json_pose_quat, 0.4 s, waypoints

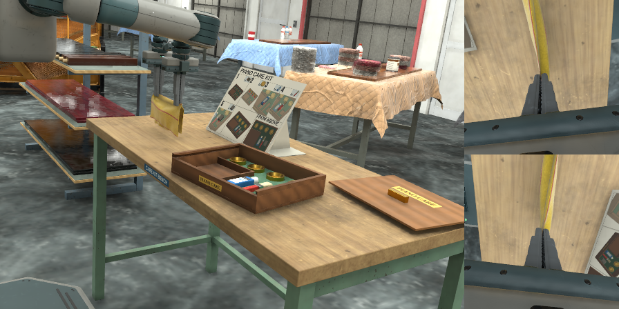R 603 16 146, 0 0 -100, 100 -4 0, 2. L 616 210 144, 0 0 -100, -100 4 0, 2. Base. Camera -317 -1676 526, 55 79 -28, 83 -55 9
{"right": {"position": [0.603, 0.016, 0.146], "rotation": [0.002, -0.722, -0.692, 0.001], "gripper": 0.002}, "left": {"position": [0.616, 0.210, 0.144], "rotation": [0.002, 0.693, -0.721, 0.001], "gripper": 0.002}, "base": [0.000, 0.000, 0.000]}

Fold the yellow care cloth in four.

{"right": {"position": [0.619, 0.015, 0.138], "rotation": [0.001, -0.721, -0.693, 0.001], "gripper": 0.000}, "left": {"position": [0.631, 0.210, 0.139], "rotation": [0.001, 0.693, -0.721, 0.001], "gripper": 0.000}}
